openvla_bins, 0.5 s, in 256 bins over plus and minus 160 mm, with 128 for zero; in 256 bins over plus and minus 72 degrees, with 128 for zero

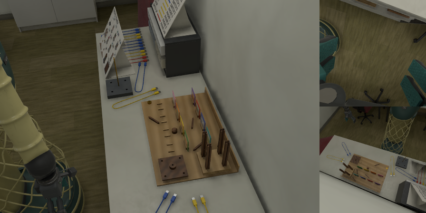R -342 328 1096, 5 71 70, 21 68 -71, 112. Base. Camera 2068, -5 -72 -70

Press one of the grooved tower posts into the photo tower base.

128 128 128 128 128 128 255 214 130 133
